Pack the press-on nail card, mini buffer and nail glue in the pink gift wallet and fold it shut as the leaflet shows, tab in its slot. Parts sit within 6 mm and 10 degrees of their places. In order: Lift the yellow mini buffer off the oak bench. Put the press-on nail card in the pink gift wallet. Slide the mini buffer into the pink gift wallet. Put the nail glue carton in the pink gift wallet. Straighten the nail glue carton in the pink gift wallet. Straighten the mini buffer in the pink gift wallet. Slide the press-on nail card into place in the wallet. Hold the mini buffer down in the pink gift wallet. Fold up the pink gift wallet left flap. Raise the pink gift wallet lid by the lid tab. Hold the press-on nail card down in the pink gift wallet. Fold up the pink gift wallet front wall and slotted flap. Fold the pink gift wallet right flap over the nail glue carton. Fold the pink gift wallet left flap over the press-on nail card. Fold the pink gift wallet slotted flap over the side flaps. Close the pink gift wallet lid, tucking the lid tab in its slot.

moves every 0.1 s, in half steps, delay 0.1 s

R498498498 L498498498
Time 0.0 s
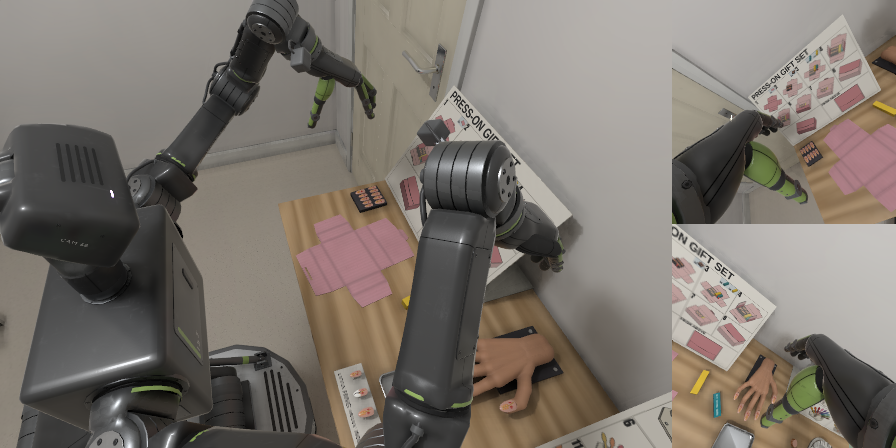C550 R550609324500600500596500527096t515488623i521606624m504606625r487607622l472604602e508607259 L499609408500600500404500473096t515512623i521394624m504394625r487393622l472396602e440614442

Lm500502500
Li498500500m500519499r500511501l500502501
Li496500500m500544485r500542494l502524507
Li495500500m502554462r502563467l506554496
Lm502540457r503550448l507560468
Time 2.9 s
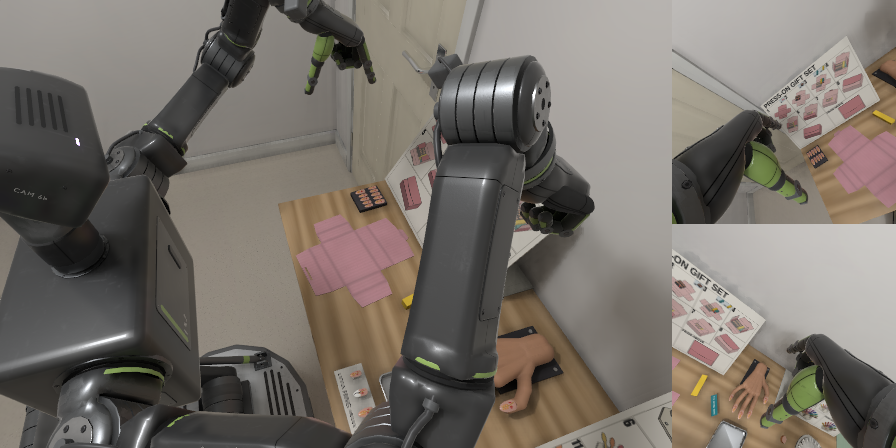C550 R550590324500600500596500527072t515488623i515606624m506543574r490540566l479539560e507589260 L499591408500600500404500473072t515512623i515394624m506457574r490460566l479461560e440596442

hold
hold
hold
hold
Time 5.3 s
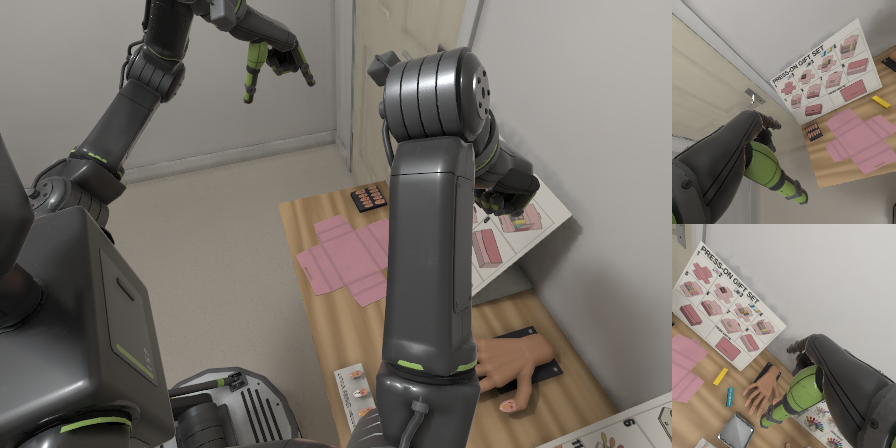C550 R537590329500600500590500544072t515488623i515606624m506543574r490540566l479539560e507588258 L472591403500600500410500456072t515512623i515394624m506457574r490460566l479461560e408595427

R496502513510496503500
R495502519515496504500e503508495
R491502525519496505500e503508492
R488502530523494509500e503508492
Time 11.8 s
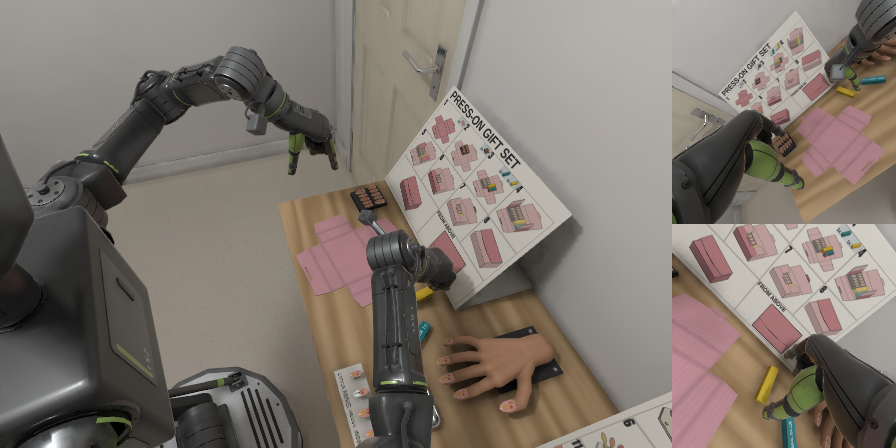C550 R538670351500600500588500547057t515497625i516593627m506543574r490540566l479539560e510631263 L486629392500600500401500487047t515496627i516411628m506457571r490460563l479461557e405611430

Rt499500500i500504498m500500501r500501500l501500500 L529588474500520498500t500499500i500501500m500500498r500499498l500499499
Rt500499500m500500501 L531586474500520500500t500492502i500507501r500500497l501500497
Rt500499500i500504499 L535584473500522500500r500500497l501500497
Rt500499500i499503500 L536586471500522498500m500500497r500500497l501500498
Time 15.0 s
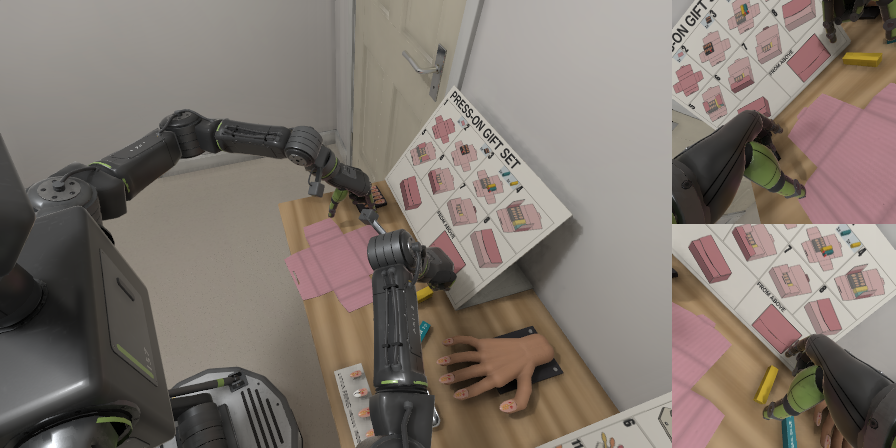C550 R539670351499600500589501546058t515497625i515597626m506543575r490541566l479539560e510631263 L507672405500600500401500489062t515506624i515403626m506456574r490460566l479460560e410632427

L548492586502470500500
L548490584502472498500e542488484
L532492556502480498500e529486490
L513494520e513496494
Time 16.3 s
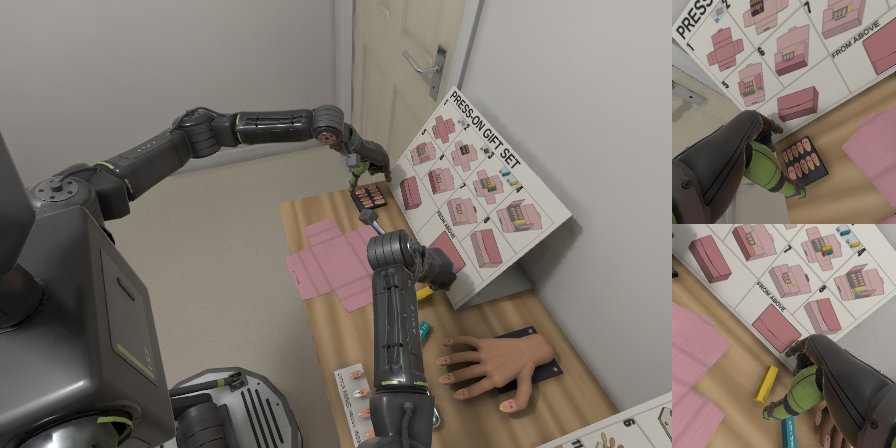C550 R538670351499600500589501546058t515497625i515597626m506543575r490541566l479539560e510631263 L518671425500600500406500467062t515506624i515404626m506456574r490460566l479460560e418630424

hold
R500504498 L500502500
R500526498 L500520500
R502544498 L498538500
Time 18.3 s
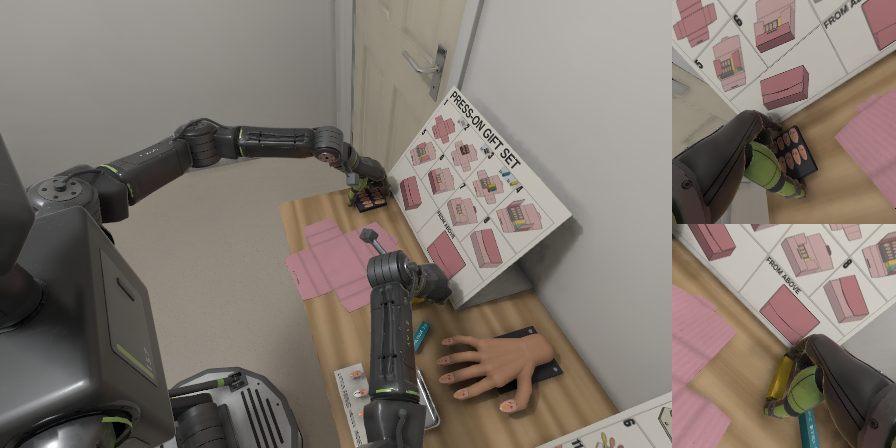C550 R539684351499600501589500546053t515500625i515592625m506543569r490541562l479540556e508638262 L518684425500600500406500466063t515506624i515400625m506456574r490460566l479460560e418636423

Rt500506500i500495500 Lt500495500i500506500
Rt500512501i500488501m500500499r500501499l500500499 Lt500495500
Rt501513501i501486501m500500497r500500497l500500498 Lt500495500i500505500
Rt500512500i501487500r500500497 Lt500495500i500506498
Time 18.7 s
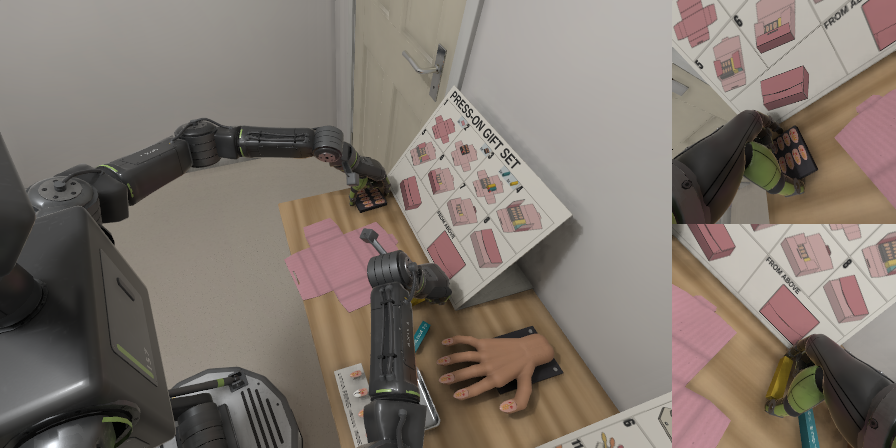C550 R539684351500600501589500546045t515505625i515588626m506543570r490541562l479540556e508638262 L518684425500600500406500466055t515501624i515406625m506456574r490460566l479460560e418636423

Rm500500497r500500497l501501498 Lt500495498i500506496
Rm500500497r500501497l501501498 Lt500495499i500503500
Rm500500497l500501498 Lt500493501i500506503m500500499r500500499l500500499
Rt501511500i501489499m500500497r500501497l500501498 Lt500489502i501513503m500500497r500500497l500500497
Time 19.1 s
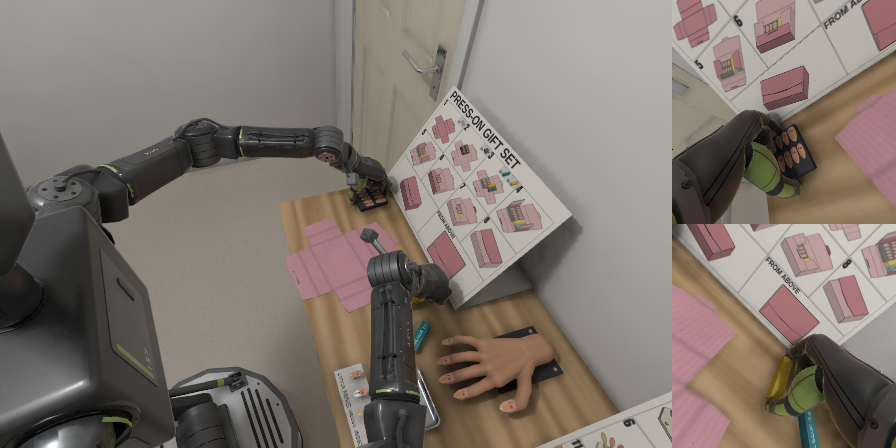C550 R540684351500600501589500546044t515506625i515587626m506544566r490541559l479540553e508638262 L518684425500600500406500466051t515498623i515408623m506456574r490460566l479460560e418636423

Lt500487501i501516501
Rm500501498r500501498l500501498 Lt501485501m500500497r500500497l501500497
Lt501485500i501515498m500500497r500500497
Lm500500497l501500498
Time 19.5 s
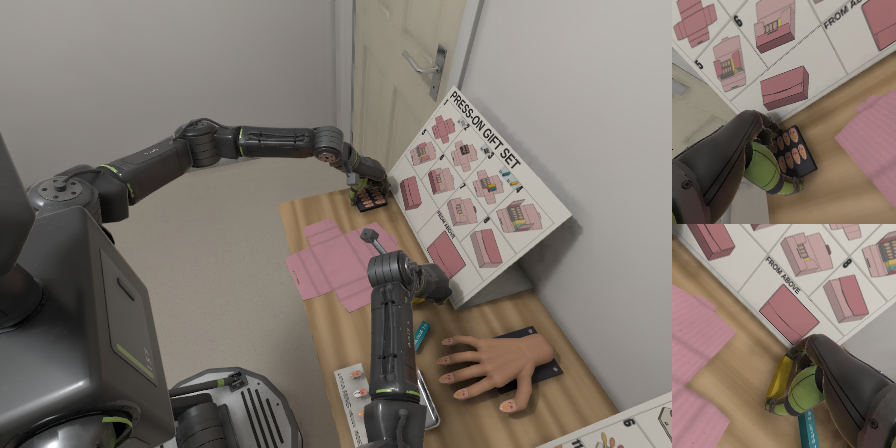C550 R540684351499600500589500546044t515506625i516587625m506544564r490542556l478542551e508638262 L518684425500600500406500466050t515498624i515410625m506456571r490460562l479460556e418636423

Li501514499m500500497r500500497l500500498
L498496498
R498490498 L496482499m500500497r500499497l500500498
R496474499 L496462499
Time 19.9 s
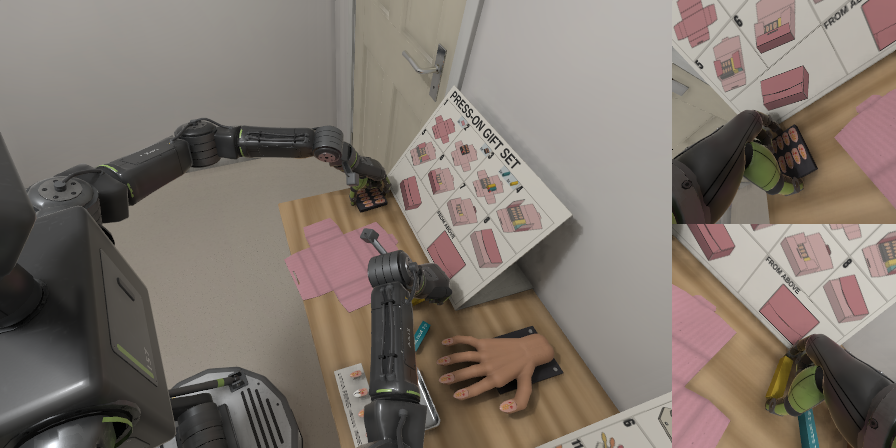C550 R539684351499600500589501546044t515506625i516586625m506544563r490542556l478542551e508638262 L517683425500600500406500466050t515498624i515410624m506456567r491460559l479460554e418636423

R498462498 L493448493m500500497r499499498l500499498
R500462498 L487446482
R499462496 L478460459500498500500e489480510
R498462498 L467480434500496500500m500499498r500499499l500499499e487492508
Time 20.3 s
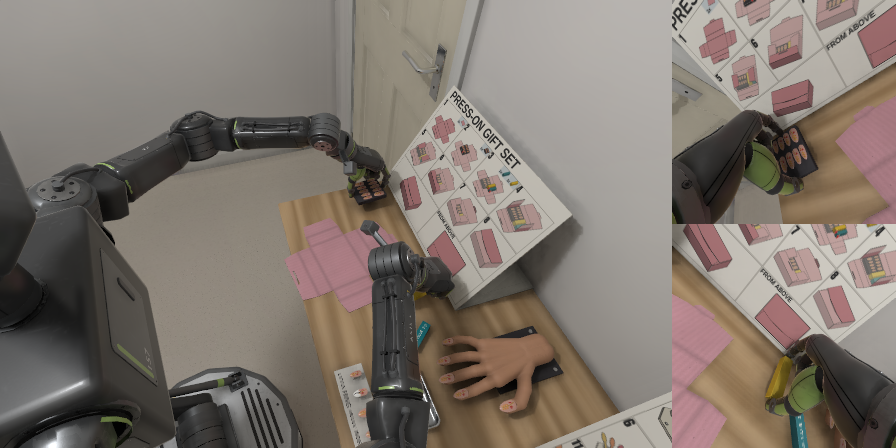C550 R539677351499600500589501546044t515506625i516586625m506544563r490542556l478542551e509636262 L516673423501600500406501466044t515494625i515415624m506456564r490459557l479459552e417632424

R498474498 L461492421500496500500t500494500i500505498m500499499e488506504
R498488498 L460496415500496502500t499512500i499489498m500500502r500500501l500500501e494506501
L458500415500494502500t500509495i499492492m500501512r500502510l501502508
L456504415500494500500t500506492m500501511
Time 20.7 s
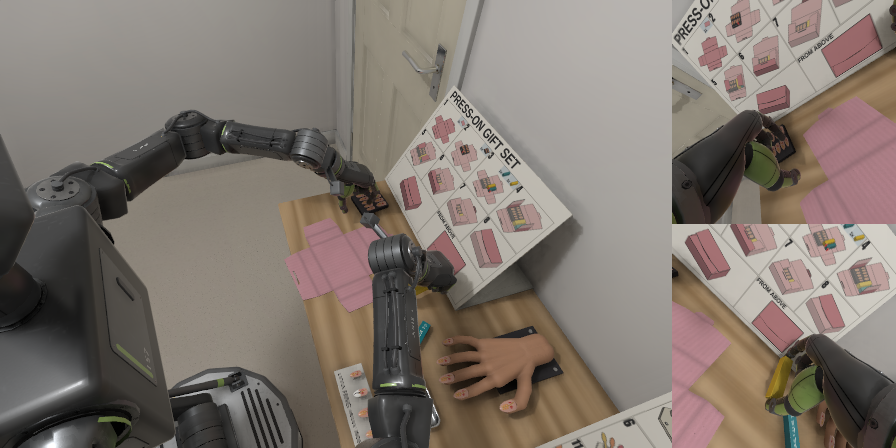C550 R539672351499600500589500546044t515506625i516586625m506544563r490542556l478542551e509633263 L508672405500600500407501463038t515489625i515419622m506456565r490459557l478459552e413632425

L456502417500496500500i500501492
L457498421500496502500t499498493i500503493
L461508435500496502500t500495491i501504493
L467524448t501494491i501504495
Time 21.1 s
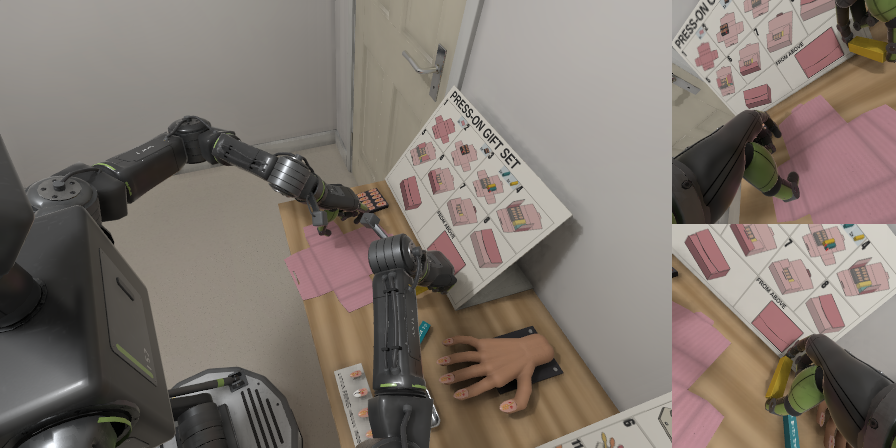C550 R539672351499600500589500546044t515506625i516586625m506544563r490542556l478542551e509633263 L498673388501600501409501459037t515490615i515420611m506456574r490460566l479461559e414634424

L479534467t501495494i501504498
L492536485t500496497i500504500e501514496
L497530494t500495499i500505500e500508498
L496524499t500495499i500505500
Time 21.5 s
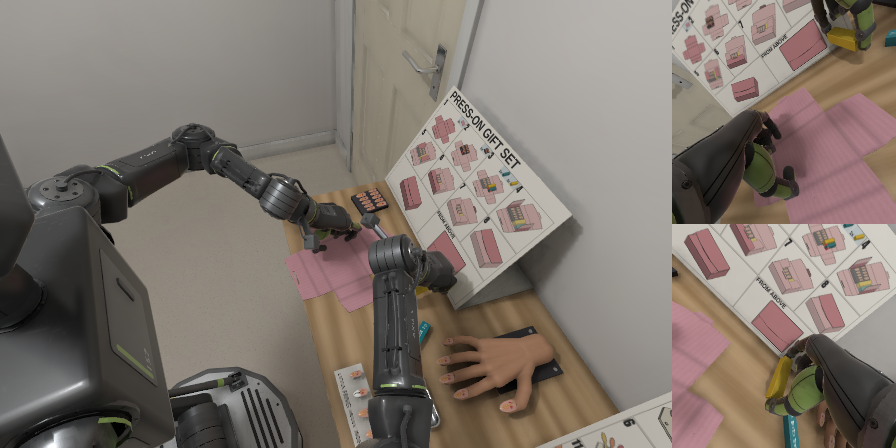C550 R539673351499600500589501546044t515506625i516586625m506544563r490542556l478542551e509633263 L495681382500600501409500458027t516483607i516426608m506456574r490460566l479461559e415638423

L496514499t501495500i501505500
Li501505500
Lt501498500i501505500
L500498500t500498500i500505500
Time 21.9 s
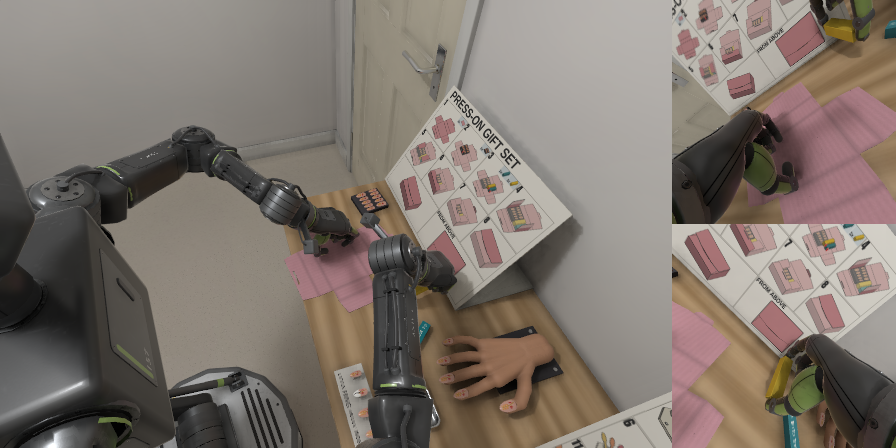C550 R539672351499600500589500546044t515506625i516586625m506544563r490542556l478542551e509633263 L495683382500600501409500458019t517478607i517431608m506456574r490460566l479461559e414639423

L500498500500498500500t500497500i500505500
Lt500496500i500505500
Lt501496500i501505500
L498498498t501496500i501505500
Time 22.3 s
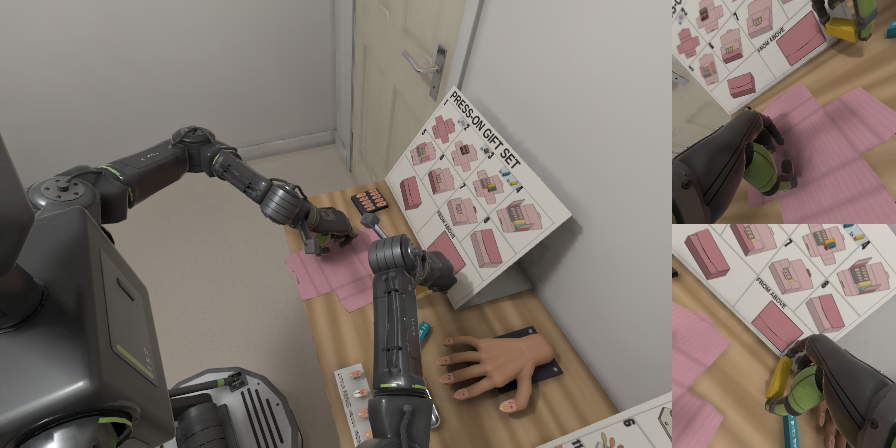C550 R539672351499600500589500546044t515506625i516586625m506544563r490542556l478542551e509633263 L495683382500600500409500458012t517474607i518437608m506456574r490460566l479461559e414639423

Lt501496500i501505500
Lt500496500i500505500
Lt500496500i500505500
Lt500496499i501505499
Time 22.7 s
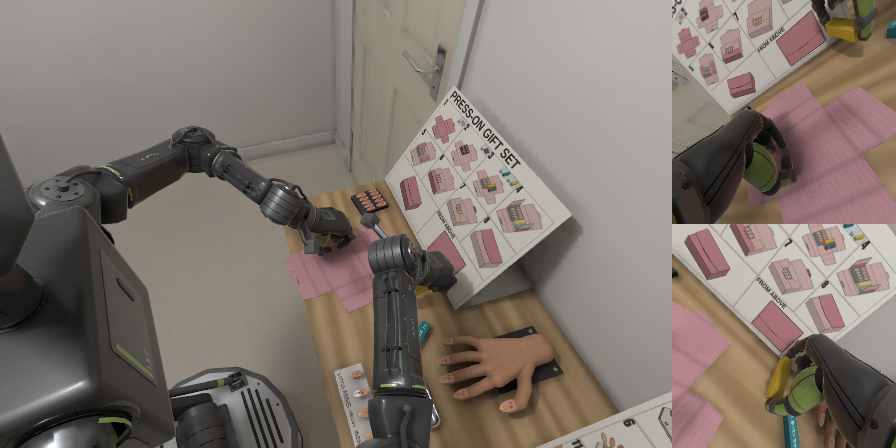C550 R539672351499600500589500546044t515506625i516586625m506544563r490542556l478542551e509633263 L495683382500600500409500458003t518468607i519444608m506456574r490460566l479461559e414639423

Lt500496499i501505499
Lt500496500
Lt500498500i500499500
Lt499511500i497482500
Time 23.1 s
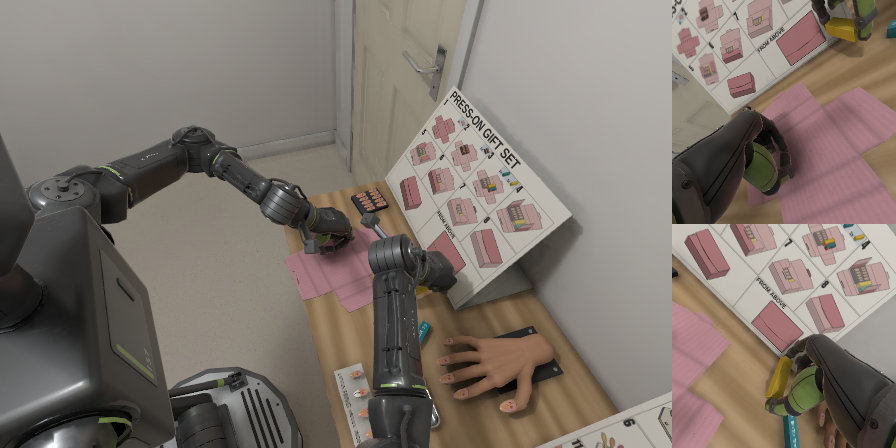C550 R539672351499600500589500546044t515506625i516586625m506544563r490542556l478542551e509633263 L495683382500600500409500458000t518464607i519449608m506456574r490460566l479461559e414639423

Lt497522504i496473504
Lt498521511i496467516
Lt499525516i498468516
Lt501522513
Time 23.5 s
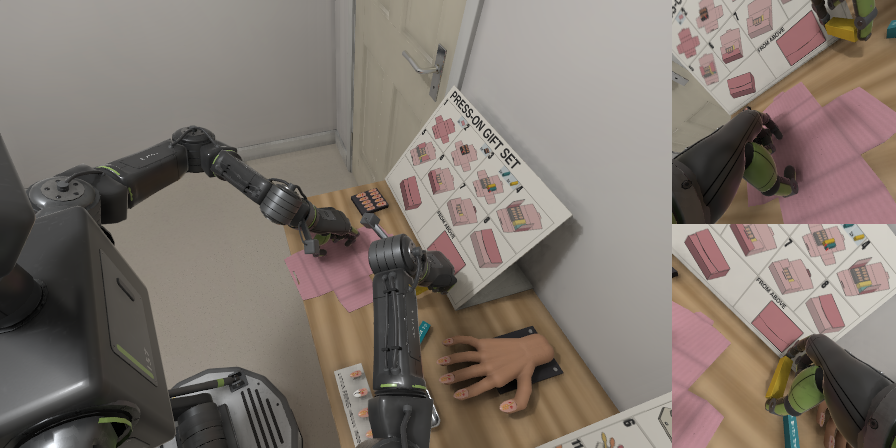C550 R539672351499600500589500546044t515506625i516586625m506544563r490542556l478542551e509633263 L495683382500600500409500458042t516489619i514409624m506456574r490460566l479461559e414639423

Lt501516506
Rt502511499i500489499r500501500 Lt499507501
Lt499503499
hold
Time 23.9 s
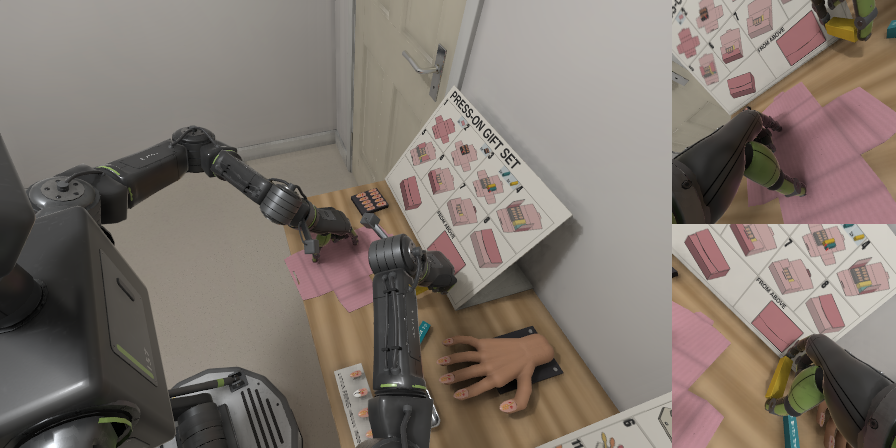C550 R539672351499600500589500546044t516506625i515586625m506544563r490543556l478542551e509633263 L495683382500600500409500458062t516505625i515400625m506456574r490460566l479461559e414639423

Lt500501500
L500500498
L500502498
Rt499512500 L498504498
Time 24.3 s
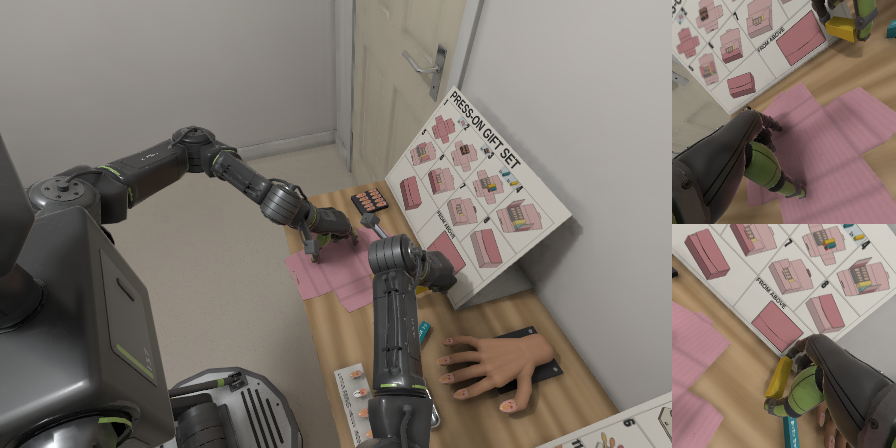C550 R539672351499600500589500546044t517506624i515586625m506544563r490543556l478542551e509633263 L495683382500600500409500458063t515506624i515400625m506456574r490460566l479461559e414640423

L498506498
L494506497
L487506492
L481506491
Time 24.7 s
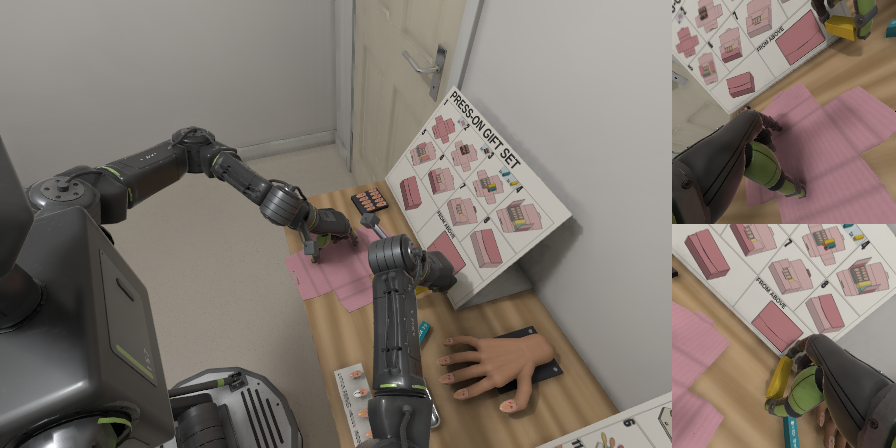C550 R539672351499600500589500546044t516506624i515586625m506544563r490543556l478542551e509633263 L494684382500600500409500458063t515506625i515400625m506456574r490460566l479461559e414640423

L478506489
L478506489t500502499
L478506489t501502499
L483508490
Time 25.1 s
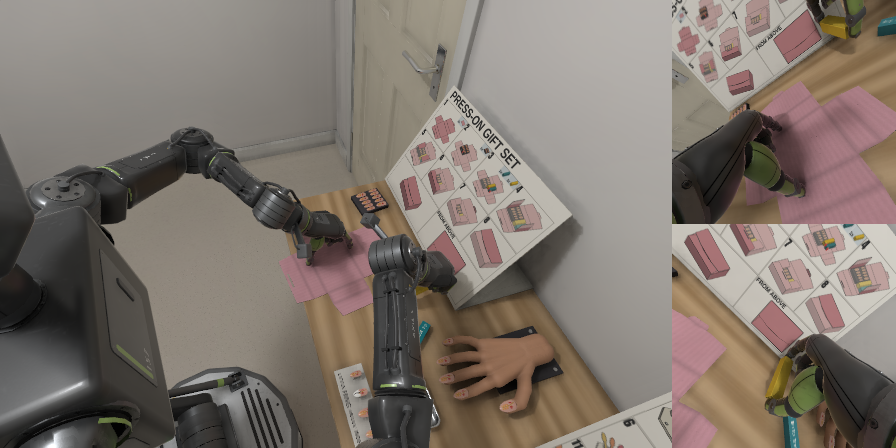C550 R539672351499600500589500546044t516506624i515586625m506544563r490543556l478542551e509633263 L490684380500600500409500458063t514506624i515400625m506456574r490460566l479461559e413641423

L489506493
Rt499511500 L493496495t501502500
L495476497i500501501
L503460506
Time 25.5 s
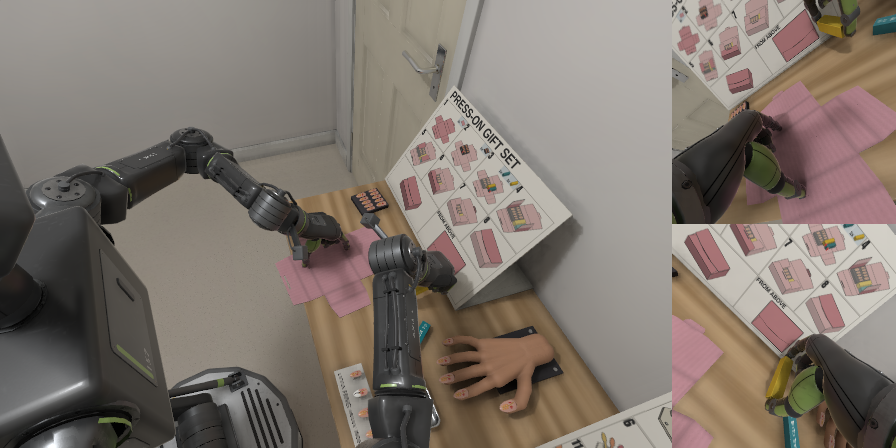C550 R539672351499600500589501546044t515506624i515586625m506544563r490543556l478542551e509633263 L489683379499600500409500458064t515507624i515400625m506456574r490460566l479461559e413641423

L510454517t500499500
L525462537500502500500
L540476559e493472511
L548484570i500499500
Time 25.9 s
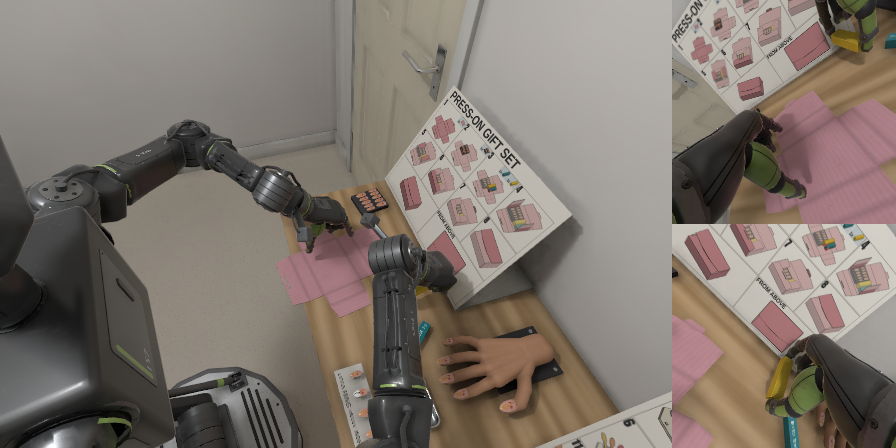C550 R539672351499600500589500546044t515506624i515586625m506544563r490543556l478542551e509633263 L493675385500600500409500459063t515507624i515401626m506456574r490460566l479461559e413637424

L548486572
L548488570
L546488568
L546488568
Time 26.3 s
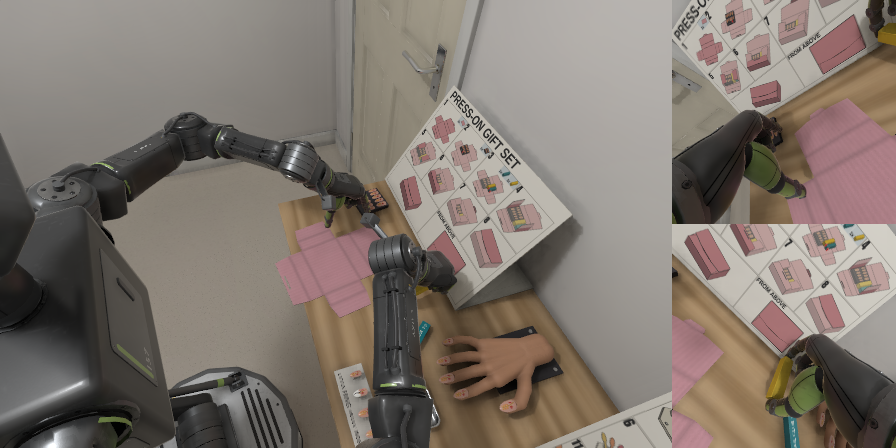C550 R539672351499600500589500546044t515506624i515586625m506544563r490543556l478542551e509633263 L504673401499600500409499459063t515506624i515400626m506456574r490460566l479461559e413633426

L548486568500502498500
L548488568
L548488568
L535490552
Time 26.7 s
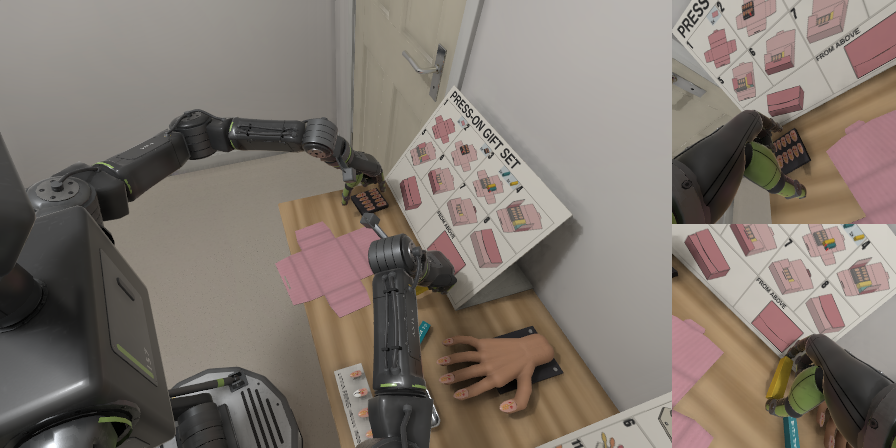C550 R539672351499600500589500546044t515506624i515586625m506544563r490543556l478542551e509633263 L514671417499600499409499460063t515506624i515401626m506456574r490460566l479461559e416631424

hold
L500498502
hold
hold
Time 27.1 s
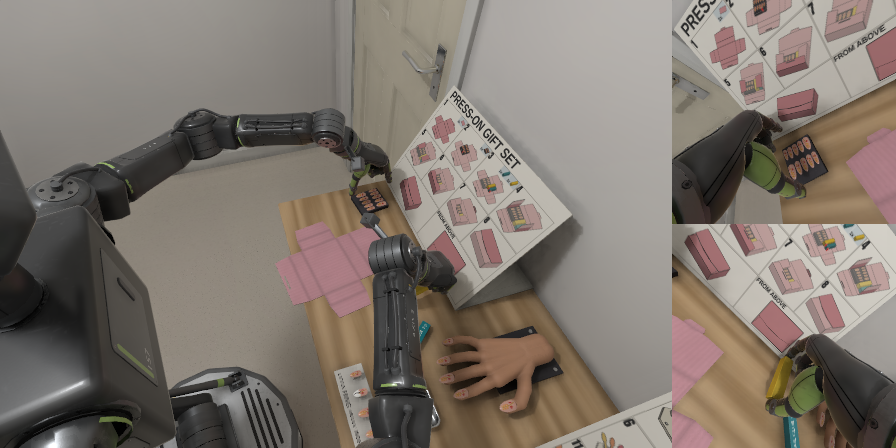C550 R539672351499600500589500546044t515506624i515586625m506544563r490543556l478542551e509633262 L518670422500600500409500460063t515506624i515401626m506456574r490460566l479461559e419630423

L498510498
L498530498
L496540499e498512498
L497540496
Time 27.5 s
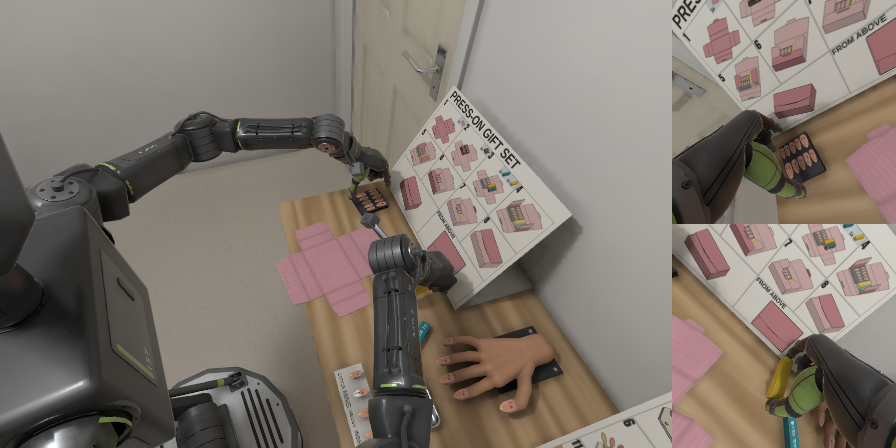C550 R539672351499600500589500546044t515506624i515586625m506544563r490543556l478542551e509633262 L518675422500600500409500460063t515506624i515401626m506456574r490460566l479461559e419632423

L498536498
L497534496
L498520498
L498508498
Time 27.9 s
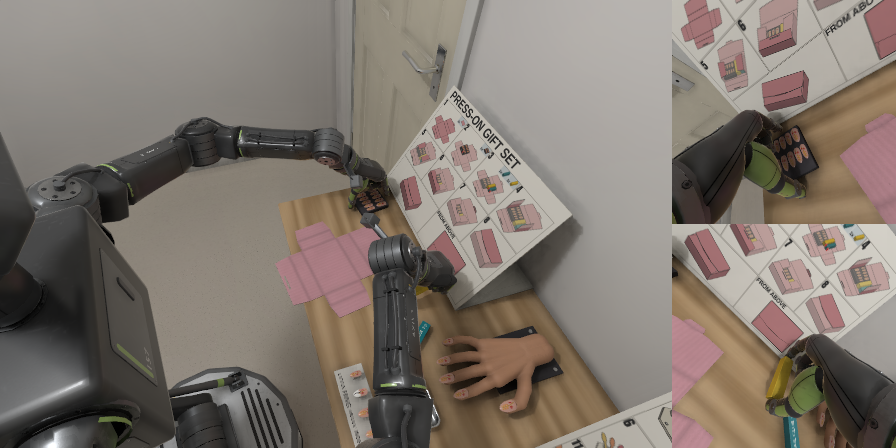C550 R539672351499600500589500546044t515506624i515586625m506544563r490543556l478542551e509633262 L517683422500600500409500460063t515506624i515401626m506456574r490460566l479461559e418635422

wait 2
Lt500498500
Lt500494501i500502500
Lt500494501i500502500
Lt500494500
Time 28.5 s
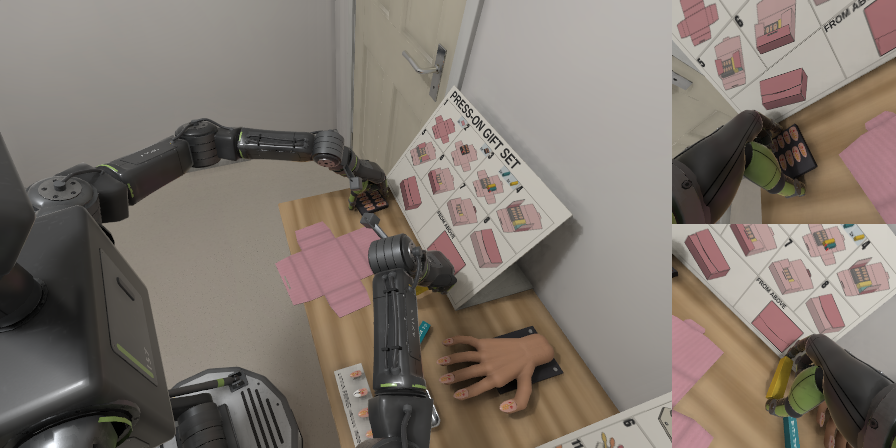C550 R539672351499600500589500546044t515506624i515586625m506544563r490543556l478542551e509633262 L517683422500600500409500459056t515502625i515405627m506456574r490460566l479461559e418635422

hold
Lt500497499
Lt500499500i500495499
Lt500494501i500501500m500500498r500500498l500500499
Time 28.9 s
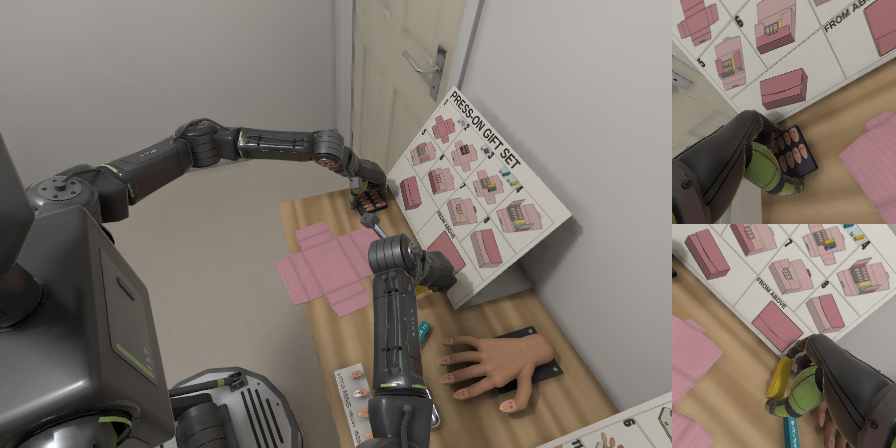C550 R539672351499600500589500546044t515506624i515586625m506544563r490543556l478542551e509633262 L517683422500600500409500459053t515499624i515406627m506456574r490460566l479461559e418635422

Lt500489501i500506501m500500497r500500497l500500497
Lt500487500i500510501m500500497r500500497
Lt500488500i500510501m500500497r500500497l501500497
Lm500500497r500500497
Li500511501m500500497r500500497l501499498
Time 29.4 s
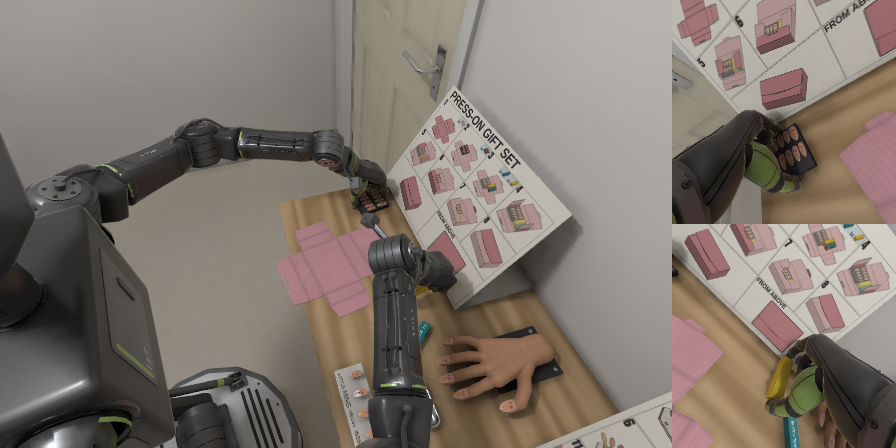C550 R539672351499600500589500546044t515506624i515586625m506544563r490543556l478542551e509633262 L517683422500600500409500459048t515494625i515406627m506456570r490460562l479461556e418635422

L500488498m500500497r500500497l500500498
L500476498i501511501m500500497l500500498
L498466498m500500497r500499497l500500498
L498462498
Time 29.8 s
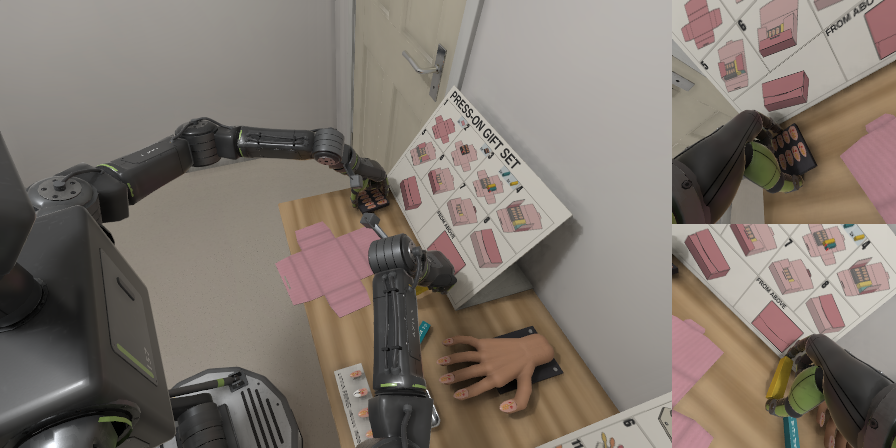C550 R539672351499600500589500546044t515506624i515586625m506544563r490543556l478542551e509633262 L517681422500600500409500459048t515494625i515406626m506456567r490460559l479460553e418635423

L498462498t500489500m500499497l500499499
L500464498
L500474498t501489500r500499499l500499499
hold
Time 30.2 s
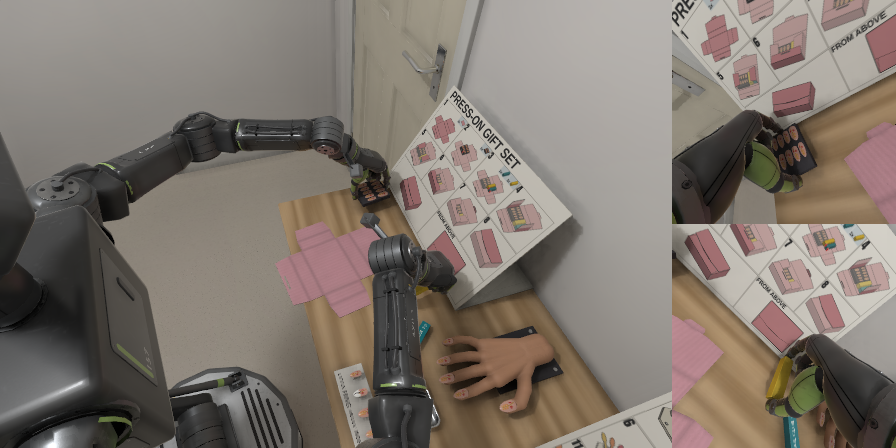C550 R539672351499600500589500546044t515506624i515586625m506544563r490543556l478542551e509633262 L517674422500600500409500459049t515494625i515406626m506455563r490459557l479459552e418632423

hold
L495498491r499499499l500499499
L475498463
L453498434e472498514
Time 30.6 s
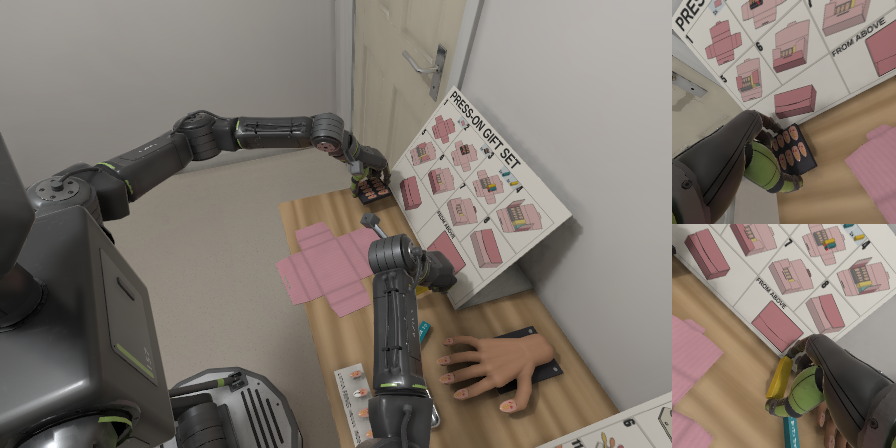C550 R539672351499600500589501546044t515506624i515586625m506544563r490543556l478542551e509633262 L516672421500600500409500459049t515494625i515406626m506455563r490458556l478458551e417632424

L442498419e475500511
L442498417
L442498417
L442498417500498502500
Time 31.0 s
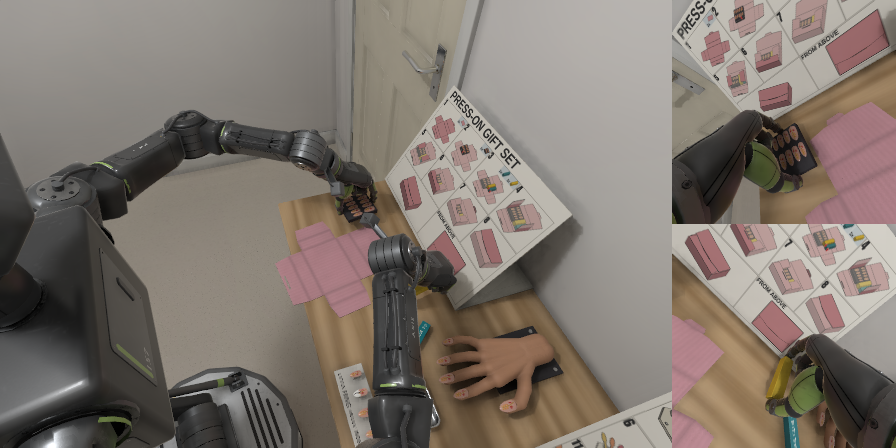C550 R539672351499600500589500546044t515506624i515586625m506544563r490543556l478542551e509633262 L505672404501600500409501459049t515494625i515406626m506455563r490458556l478458551e411633426

L442498417
L444500419
L454510430e506510497
L464524444e509512493
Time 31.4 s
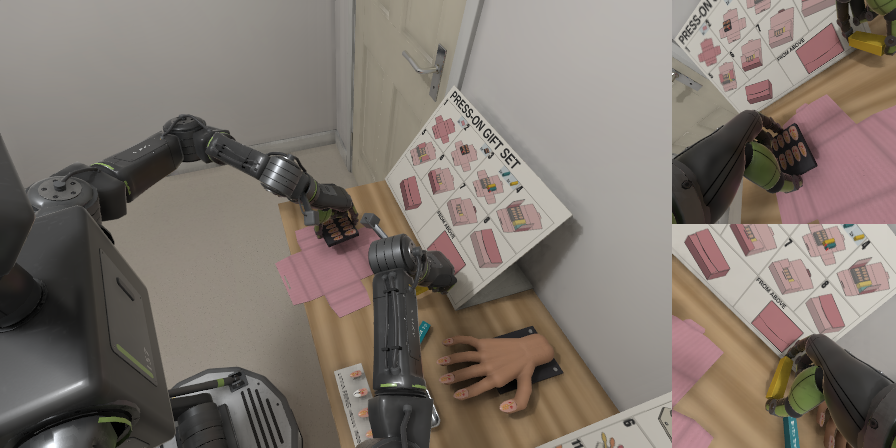C550 R539672351499600500589500546044t515506624i515586625m506544563r490543556l478542551e509633263 L494672388501600500409501459049t515494625i515406626m506455563r490458556l478458551e411634426

L479534467
L492538485
L497532494
L497522496
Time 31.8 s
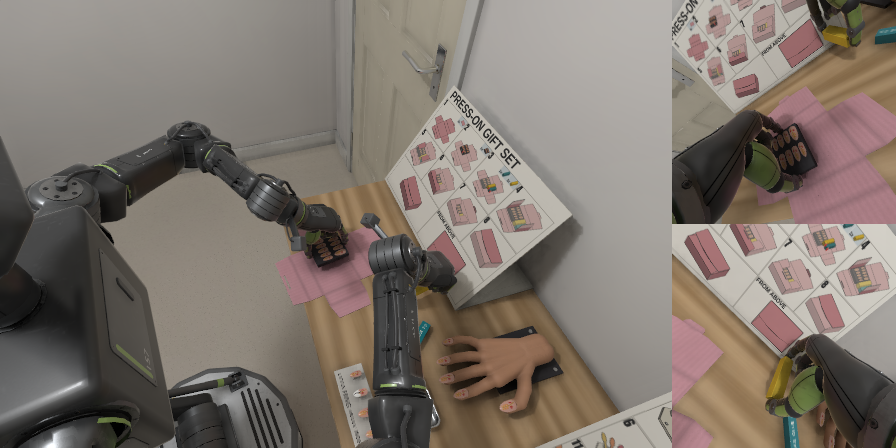C550 R539672351499600500589500546044t515506624i515586625m506544563r490543556l478542551e509633263 L489679380500600500409500459049t515494625i515406626m506455563r490458556l478458550e412638424

L497510496
L500502498
Rt502511500
hold
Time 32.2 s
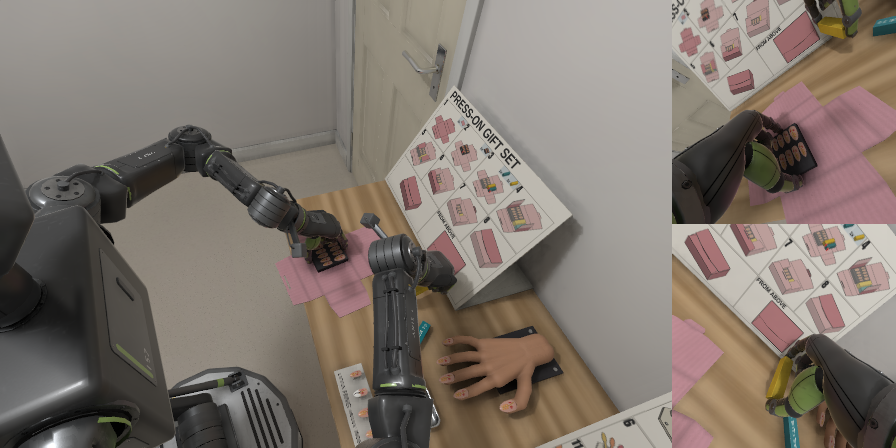C550 R539672351499600500589500546044t515506624i515586625m506544563r490543556l478542551e509633263 L489683380500600500409500459049t515494625i515406626m506455563r490458556l478458550e412640424

Lt501491500i500508501r500499500
Lt500497500i500503500
Lt500501500i500499500r500501500
Rt499512500 Lt500503500i500497500r500501500
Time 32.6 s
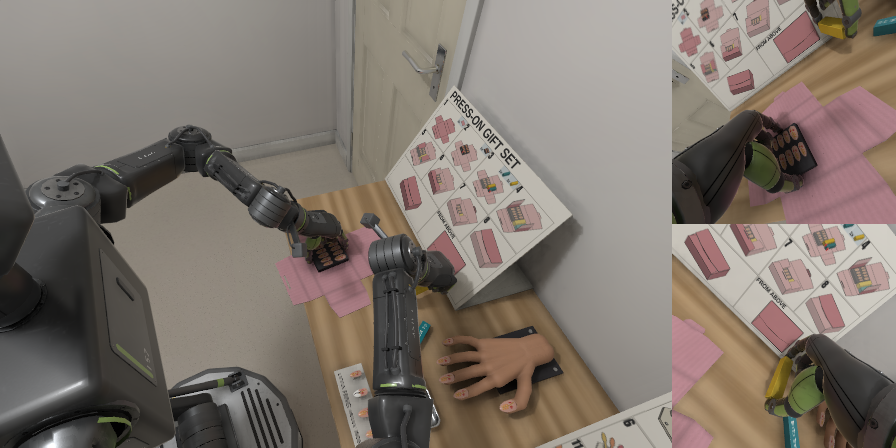C550 R539672351499600500589500546044t516506624i515586625m506544563r490543556l478542551e509633263 L489683380500600500409500459050t516495625i515405626m506455563r490457556l478458550e412640424

Lt500505500i500496500
hold
Lt500507500m500501505r500501504l500501501
Lt500506500m500500506r500501503l501502505
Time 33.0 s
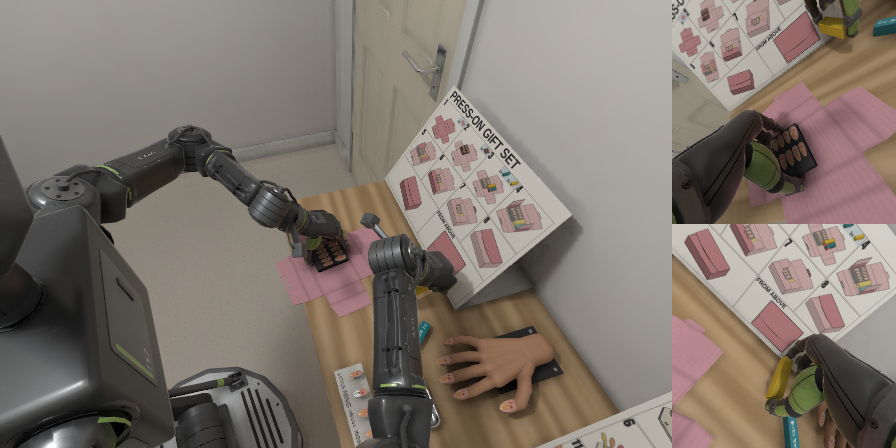C550 R539672351499600500589500546044t515506624i515586625m506544563r490543556l478542551e509633263 L489683380500600500409500459058t516501625i515401626m506456564r490459557l478458551e412640424

Lt500505500m500500506r500501507l500502504
Li500499500m500500506l501502506
L498494498m500501505r500500503
L498474498r500500502l501500504
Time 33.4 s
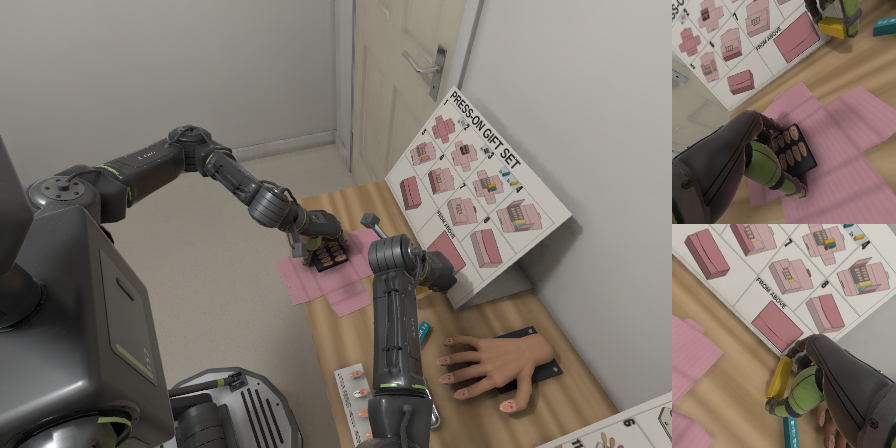C550 R539672351499600500589500546044t515506624i515586625m506544563r490543556l478542551e509633263 L489683380500600500409500459063t515506625i515401626m506456572r490460563l479461557e412640424

L498452498m500500502r500500502l500500502
L495446507500506498500r500500502
L492450517500516498500
L486468530500526498500r500500501
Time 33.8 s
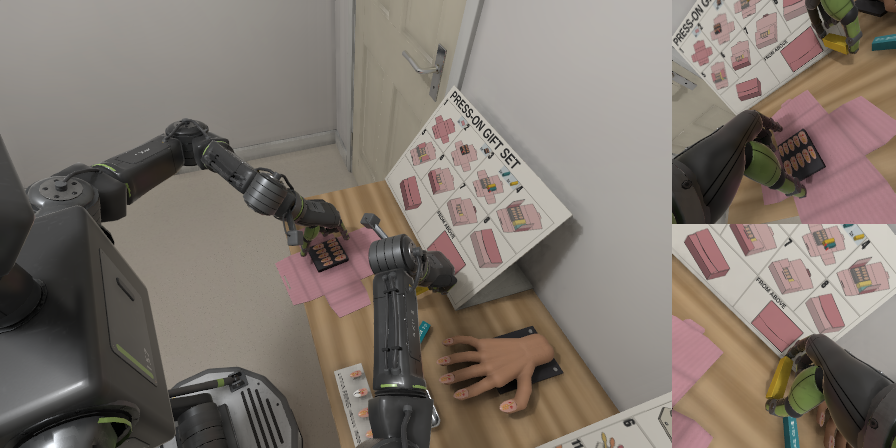C550 R539672351499600500589500546044t515506624i515586625m506544563r490543556l478542551e509633263 L489672382501600500407501464063t515506625i515400626m506456574r490460565l478461559e410635426

R492498501 L483484541500532498500
R462498515 L480492545499536496500
R427500528500502500500e496504531 L480492547499536496500
R412500534e495502537 L480496549499536496500
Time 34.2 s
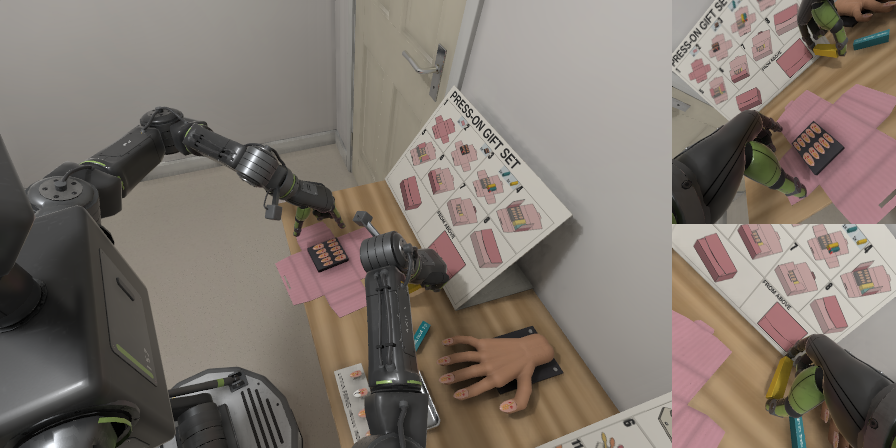C550 R534672353499600501589500545044t515506624i515586625m506544563r490543556l478542551e509633264 L485670390503600500401503486063t515506625i515400626m506456574r490460566l478461559e398631430

R412498534500502500500 L482498547499538496500
R412498534500504500500 L482498545500538498500
R414498534 L482496543500536498500
R416498536500502500500 L480496543499536496500
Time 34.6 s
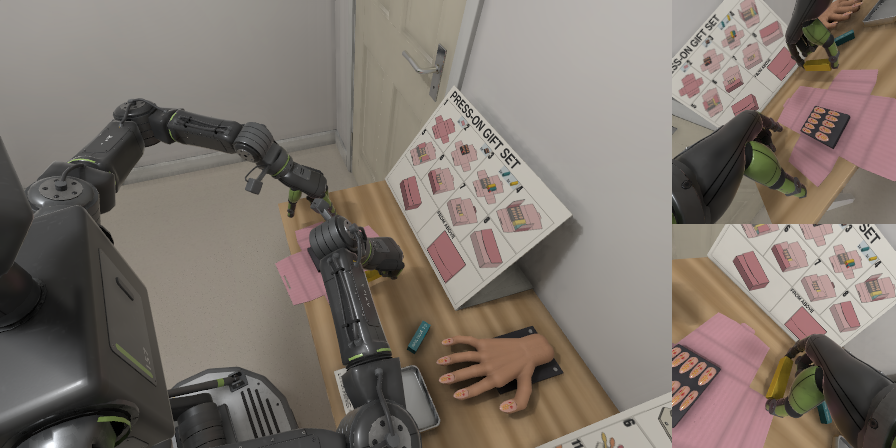C550 R514673361500600501590500543044t515506624i515586625m506544563r490543556l478542551e507635273 L481670400504600498401505514063t515506625i515400626m506456574r490460566l478461559e385628432

R418502535500502500500 L480498543499536496500
R429514528e480508549 L482498543499536496500
R446524518498502500500 L484496543501538496500
R471530506 L484496543501538496500
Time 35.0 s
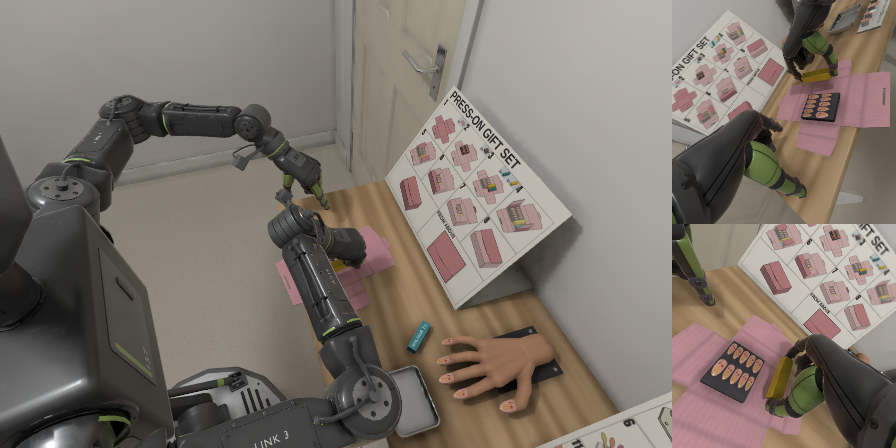C550 R497675368500600500591500542044t515506624i515586625m506544563r490543556l478542551e503637284 L477670411507600496409508540063t515506625i515400626m506456574r490460566l478461559e378626432

R492534499500500502500 L485494540500534498500
R500530498 L491496523500522498500
R500522498 L497496505
R498510498
